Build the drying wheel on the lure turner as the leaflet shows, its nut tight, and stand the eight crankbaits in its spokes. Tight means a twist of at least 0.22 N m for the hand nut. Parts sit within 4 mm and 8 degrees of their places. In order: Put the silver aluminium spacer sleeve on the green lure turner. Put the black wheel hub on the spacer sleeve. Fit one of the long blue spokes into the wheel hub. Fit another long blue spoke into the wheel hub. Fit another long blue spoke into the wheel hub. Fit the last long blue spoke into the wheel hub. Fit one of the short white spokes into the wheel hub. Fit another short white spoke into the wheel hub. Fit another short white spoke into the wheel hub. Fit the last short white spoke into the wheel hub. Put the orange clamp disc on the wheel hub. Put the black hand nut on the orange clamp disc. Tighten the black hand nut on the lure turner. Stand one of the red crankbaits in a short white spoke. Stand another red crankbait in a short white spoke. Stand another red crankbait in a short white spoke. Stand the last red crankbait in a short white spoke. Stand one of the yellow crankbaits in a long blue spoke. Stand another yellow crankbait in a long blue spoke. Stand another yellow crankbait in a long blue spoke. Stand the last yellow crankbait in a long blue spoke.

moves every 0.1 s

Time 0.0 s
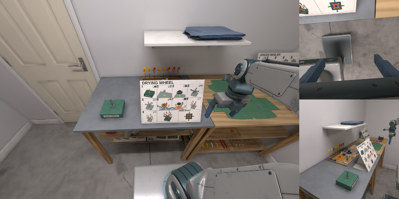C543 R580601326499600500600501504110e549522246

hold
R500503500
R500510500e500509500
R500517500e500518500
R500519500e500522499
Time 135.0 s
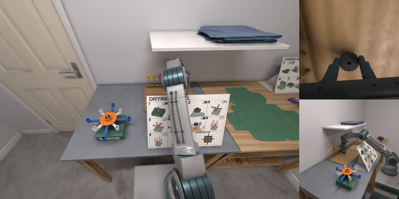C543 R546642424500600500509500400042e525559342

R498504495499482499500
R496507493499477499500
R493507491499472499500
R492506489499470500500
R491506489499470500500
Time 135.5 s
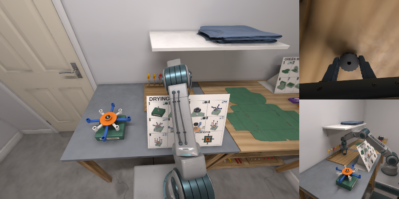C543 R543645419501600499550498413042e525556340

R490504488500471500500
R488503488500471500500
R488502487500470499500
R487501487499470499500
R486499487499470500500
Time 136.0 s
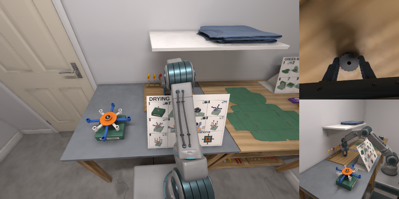C543 R536647412502600499591497458042e526550335

R486499487499470500500
R486498487500470499500
R485497486500470499500
R484495485500471500500
R484495485499471500500
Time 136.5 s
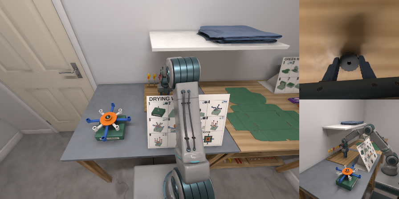C543 R528645405503600501599497513042e526544328

R483494485499470499500e497490488
R483493485499470499500
R482493485500470499500
R482493485500470499500
R481492484499471499500
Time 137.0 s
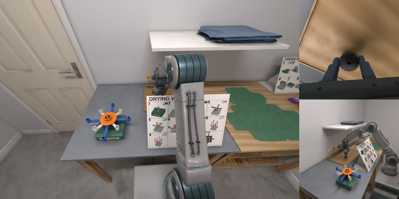C543 R518642397504600502576495565042e526538321

R481491484499471499500
R481490485499470499500
R480490484499470499500
R480489484499470499500
R480489484499470499500
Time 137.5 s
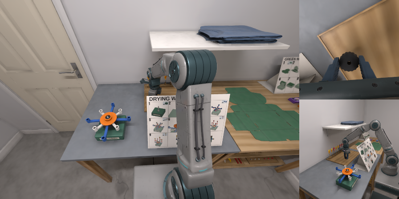C543 R508636388505600503530496595042e526533314

R479488484499471499500
R478488483499471499500
R478488483499470499500
R479488484499470499500
R478487484499470499500
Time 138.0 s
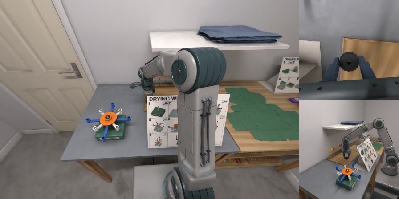C543 R496630379504600504474497597042e526530307

R477486484499470499500
R477487483499470499500
R477487483499471499500
R477487483499471499500
R477487483499470499500
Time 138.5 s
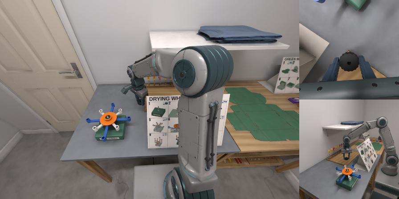C543 R484623370504600505427500568042e526527302

R476487483499470499500
R476486483499470499500
R476487483498470499500
R476488484498471499500
R475488484498471500500
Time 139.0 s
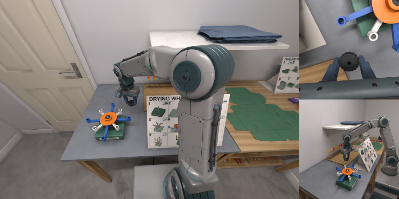C543 R472616362503600504403502523042e524526299

R475488484499470500500
R476489484499470500500
R475490484498470499500
R475492483498470499500
R475493484498471500500
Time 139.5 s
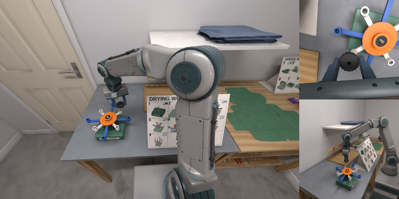C543 R457610353502600503408503462042e522526299

R477496485498473501500
R479500487498476501500
R482505489499480501500
R486508492499484501500
R492511495499490500500
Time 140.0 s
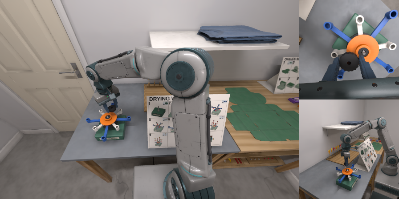C543 R447612347500600500429500430042e520528303

R496512498500495500500
R498507499
R500502499
hold
hold
R496499495
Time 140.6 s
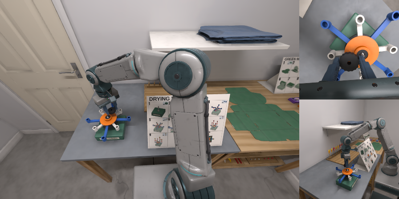C543 R447615346500600500430501428042e519529304

R491500489
R488500485
R489501486
R492502491
R496502495
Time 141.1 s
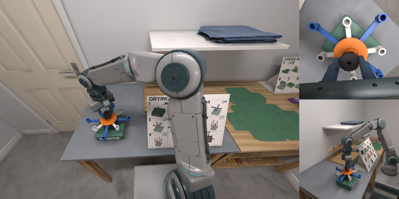C543 R441615341500600501430501428042e516529304

R498503498
R500504499
R500504500
R500503500
R500503500
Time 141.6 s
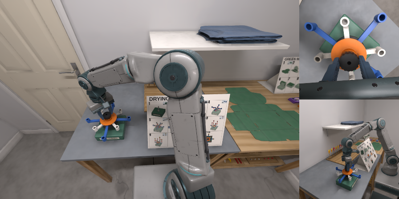C543 R441617340500600501430501428042e516530304

R501503500
R500502500
hold
hold
R500501500500522500500
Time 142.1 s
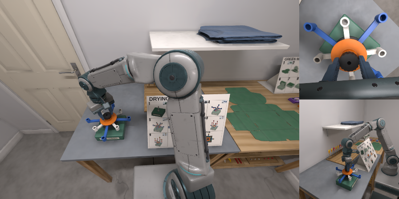C543 R441618340501600501428501431042e516530305

R499501500500544500500
R499501500500553500500
R499501500500554501500
R499501500500555501500
R499501500500555501500
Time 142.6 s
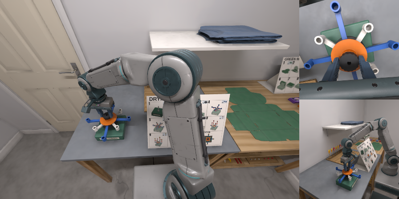C543 R441618340501600500402501522042e513529300

R499501500500554501500
R499501501500554501500
R499501501501555501500
R499501501501555501500
R499501501501554501500
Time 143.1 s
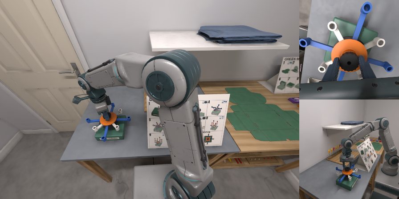C543 R441618340501600499457501590042e510528297

R499501501501554501500
R499501501501555501500
R499501501501555500500
R500501501501554500500
R500501501501554500500
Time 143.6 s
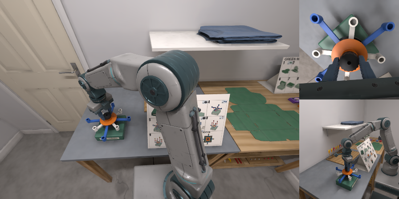C543 R441618340500600499553500585042e507528294

R500501501501554500500
R500501501501554500500
R500501501501555500500
R500501501501555500500
R501501501500554500500
